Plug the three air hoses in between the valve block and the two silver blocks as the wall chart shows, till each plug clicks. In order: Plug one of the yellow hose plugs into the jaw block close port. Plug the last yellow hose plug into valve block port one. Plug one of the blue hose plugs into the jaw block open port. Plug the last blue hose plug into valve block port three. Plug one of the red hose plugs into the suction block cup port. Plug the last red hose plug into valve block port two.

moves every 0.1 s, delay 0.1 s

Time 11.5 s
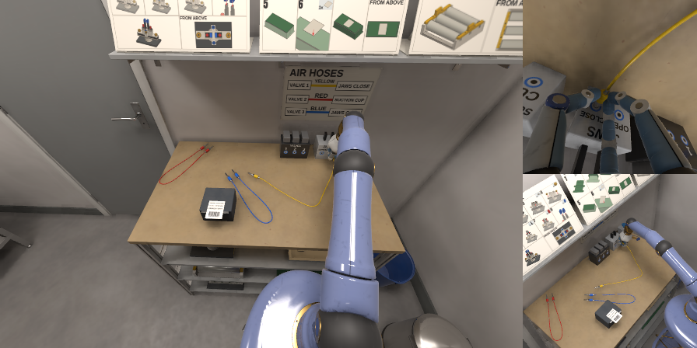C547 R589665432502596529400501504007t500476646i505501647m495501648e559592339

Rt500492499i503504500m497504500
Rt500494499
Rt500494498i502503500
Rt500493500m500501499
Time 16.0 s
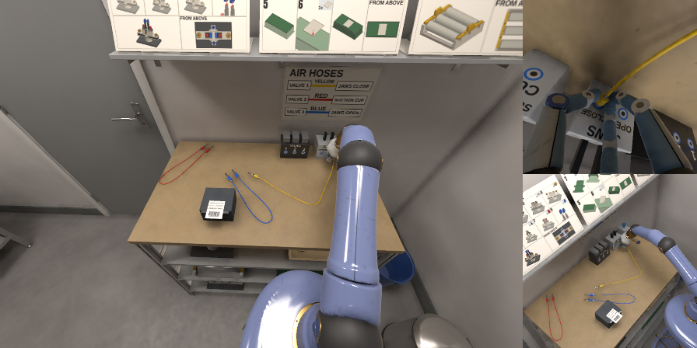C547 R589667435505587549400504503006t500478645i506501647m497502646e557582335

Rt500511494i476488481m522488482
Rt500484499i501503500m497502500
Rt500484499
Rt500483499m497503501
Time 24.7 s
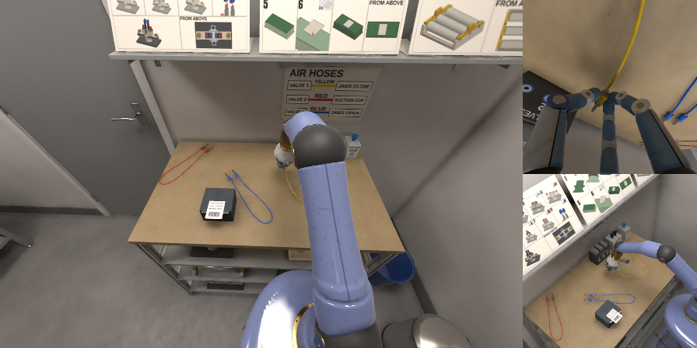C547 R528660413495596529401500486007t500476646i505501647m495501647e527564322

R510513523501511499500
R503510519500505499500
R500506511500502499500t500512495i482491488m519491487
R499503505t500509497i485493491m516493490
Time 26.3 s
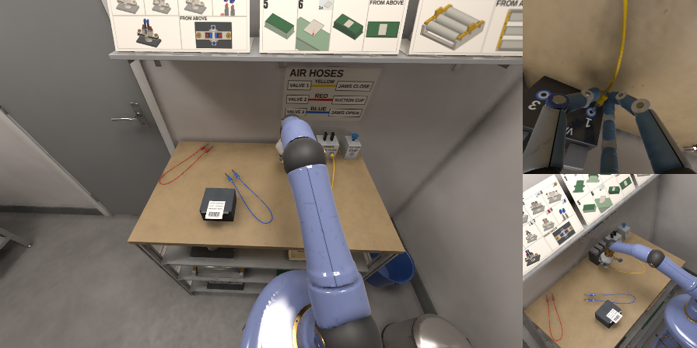C547 R531665428503596529400501505008t500476646i506501647m495501647e525579332

R501500506
R500500507
R500499507
R500500506
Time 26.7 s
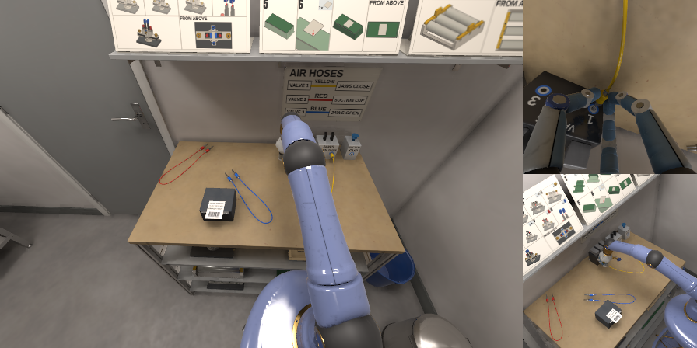C547 R532665431503596529400501505008t500476646i505501647m495501647e526582334

R500500506
R500499506
R500499507t500511496i482492489m518491488
Rt500513495i481491487m520491486
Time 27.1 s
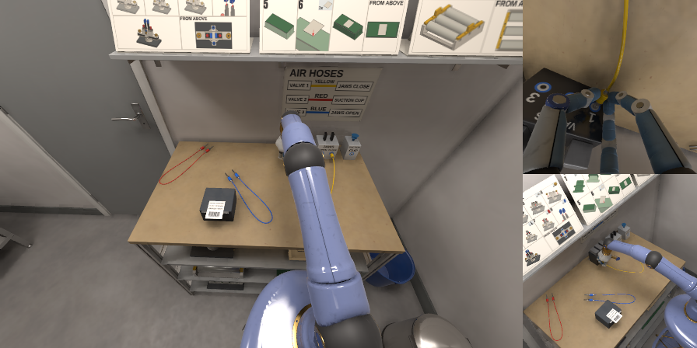C547 R532665433503596529400501505008t500476646i506501647m495501647e527585336

Rt500514494i479490485m521490485
hold
Rt500515494
Rt500496499i496500497m504500497
Rt500493499i501503500m497504500
Rt500494498
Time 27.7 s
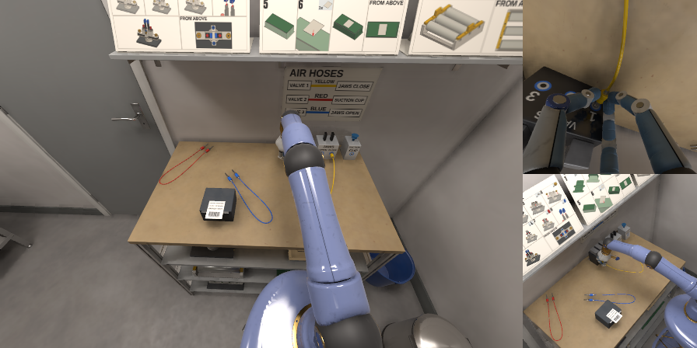C547 R532665434503596529400501505008t500476646i506501647m495501647e527586337

Rt500493499m499502500
Rt500496501
Rt500498502
hold
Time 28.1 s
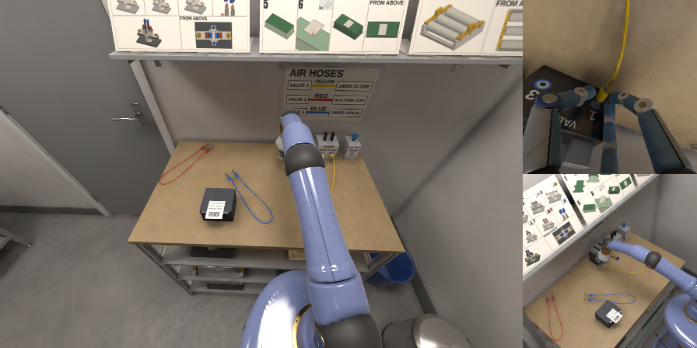C547 R532665434502596529400501505017t500468645i507504647m492504647e527586337

Rt500501501
hold
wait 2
R500501499505500499500
R500503498510499498500
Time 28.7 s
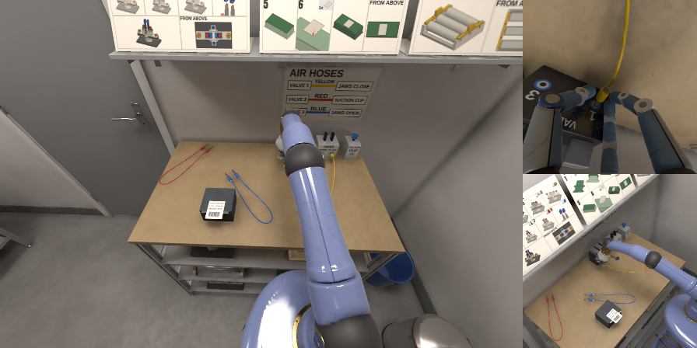C547 R532665434503595530400501505017t500468647i507504647m492504647e527586337

R499502496512498498500
R499503496512498498500
R500502497509498498500
R500501498506499498500
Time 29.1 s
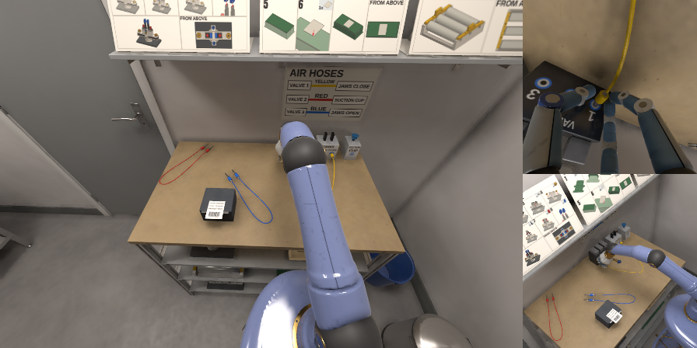C547 R531666433504589546400503503017t500468647i507504647m492504647e524577331

hold
R500500499
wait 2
Rt500503500i497498499m504498499
Rt500505500i496498499
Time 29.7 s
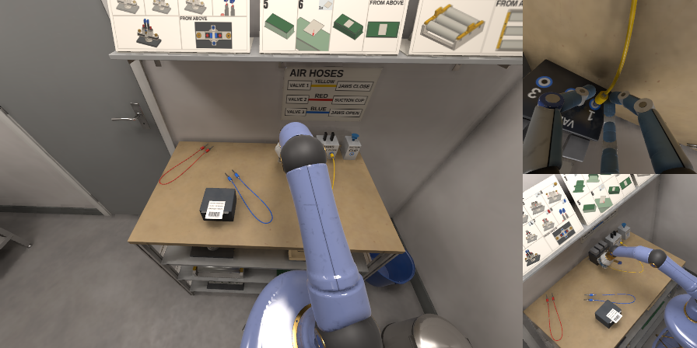C547 R531666433505587549400505502017t500468647i507504647m492504647e524575330

Rt500505500
Rt500505500
Rt500505500i497499499
Rt500501500i498500499
Rt500512495i483491489m517491489
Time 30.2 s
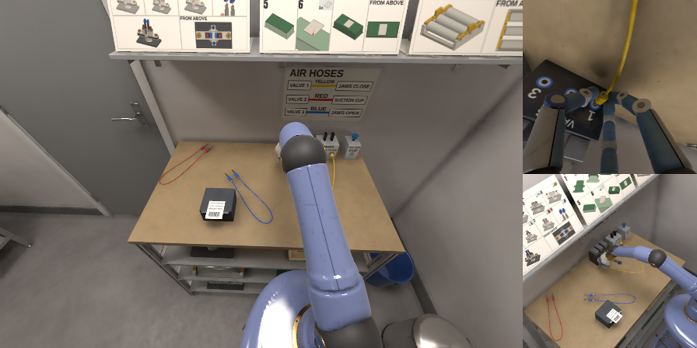C547 R532666433505587549400505503011t500474647i506503647m493503648e524575330

R500500501t500523488i470484474m530484474
R501501504t500531482i463480461m538480461
R501500506
R500499509
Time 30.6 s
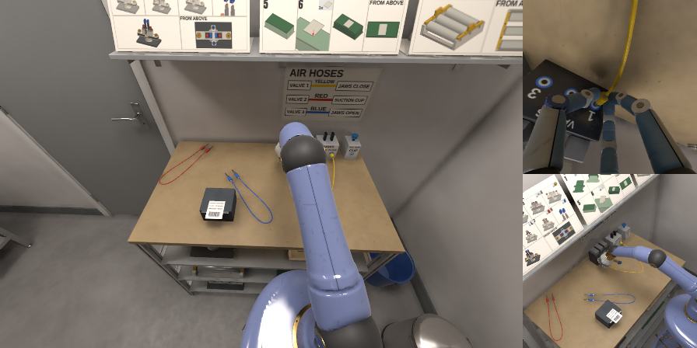C547 R532667434505587549400505503007t500477645i505501646m495501646e524576331

R500499510i463481463
R500499511
R500500511
R500499511
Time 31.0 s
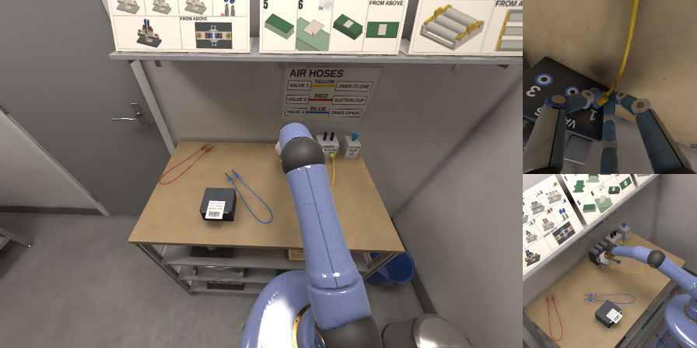C547 R532667436505587549400505503006t500477645i505501646m496501646e524578332

R500499510
R499499510m535481463
hold
R499500507i462481462
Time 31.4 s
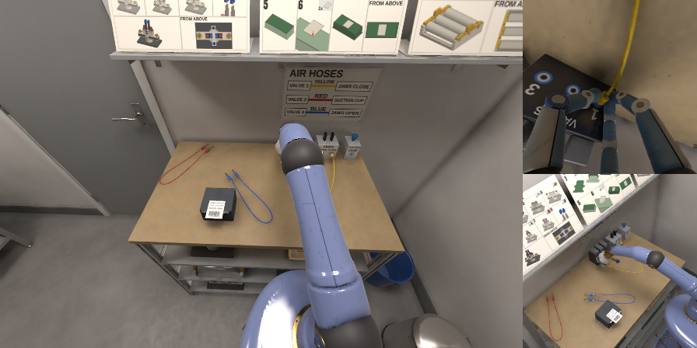C547 R532667438506587548400504503006t500477645i506501646m497501646e524580334

R499500506
R499500505
R499500504
hold
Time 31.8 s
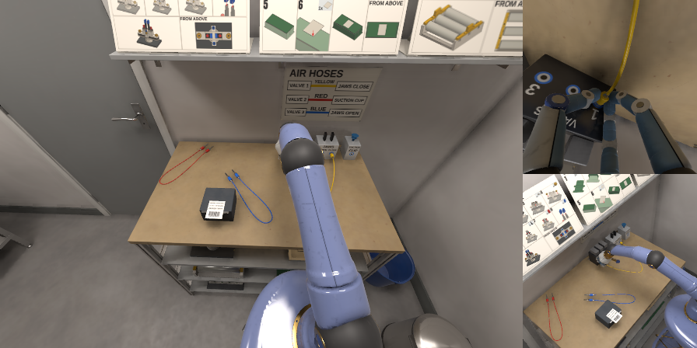C547 R532667437506587549400504503006t500477645i506501646m497501646e524579333

hold
Rt500511495i476489482m521489483
Rt500488500i501503500m496503501
Rt500483499
Rt500482499m497503501
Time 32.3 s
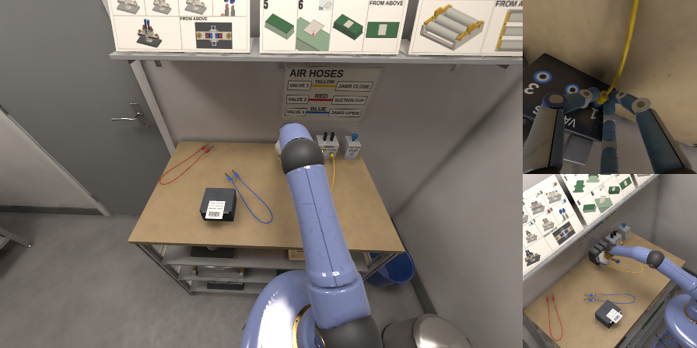C547 R532666438505587549400504503011t500472645i508501647m496501646e524579333

Rt500495500m495504502
R500500502t500507500m491506503
Rt500511501m487507505
Rt500509501m484508506
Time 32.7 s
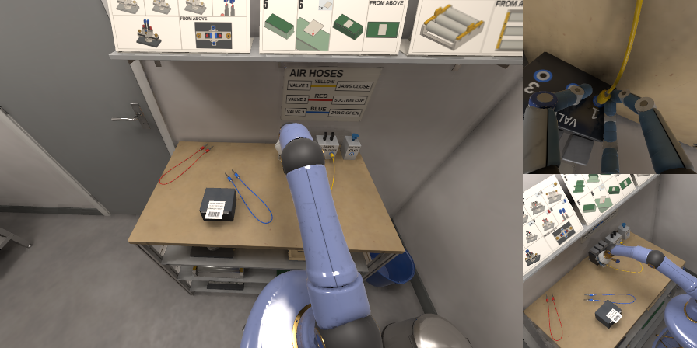C547 R532666438505587549400504503017t500465644i510504647m497503645e524579333

Rm481508506
Rt500502500m479508507
Rm478508507
R499499503m479506507
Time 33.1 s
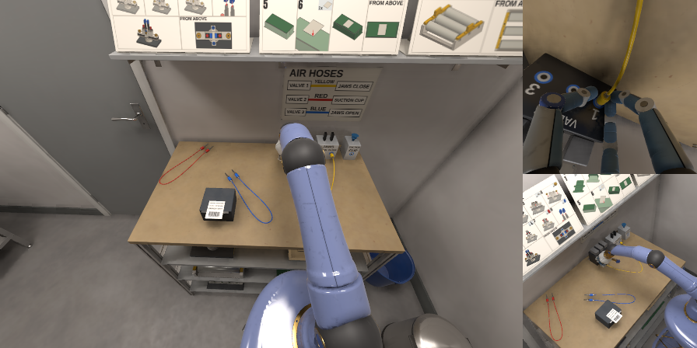C547 R532667438505587549400504502015t500472645i509504647m494504646e524579333

hold
R498496501m480505506
R498491497500499500500m482504505
R497483491499497500500m485502503e499486490
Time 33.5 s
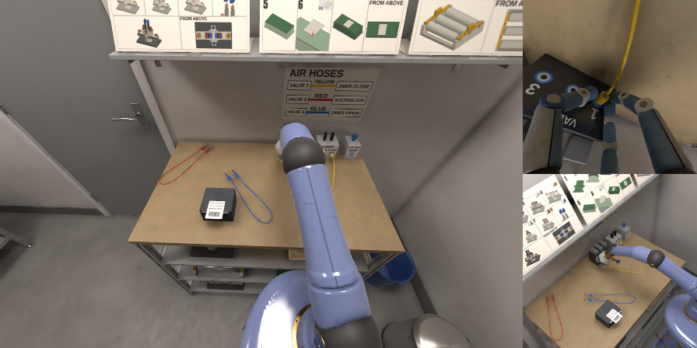C547 R532666436505587549400504502017t500472645i507504647m489506649e525578332

R494478484498496501500m492500500e499480486
R484478479497494501500m502497498
R472480476496491501500t500498501
R460486477495489500500t500497501
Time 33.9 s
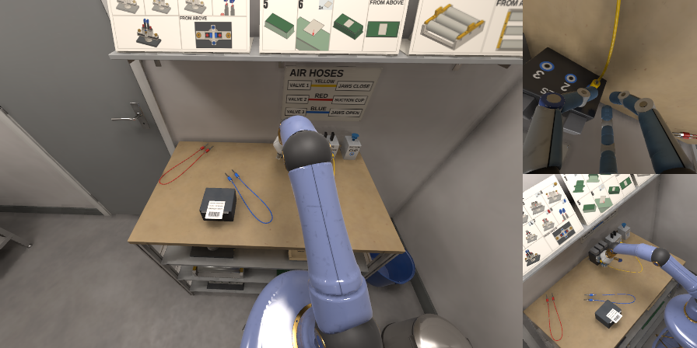C547 R527657429500588547400503494022t500472645i507504647m480506650e524570326

R450492478494487500500
R445496480494487500500t500498501
R444497482495487500500
R445497483495487500500
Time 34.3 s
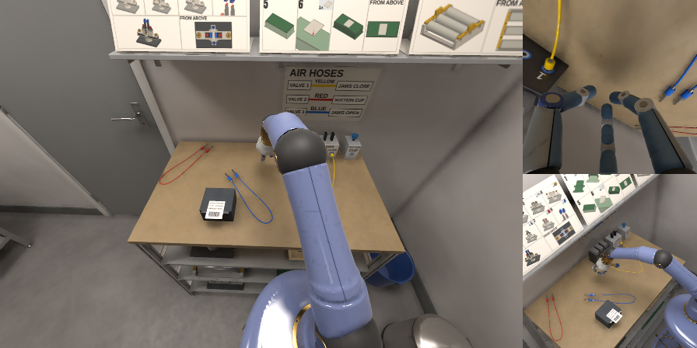C547 R505654420492591540403502476023t500469646i507504647m483504649e520565321

R447496484494487500500
R452498486494487500500e484509501
R457501488495488500500
R464506490496490500500
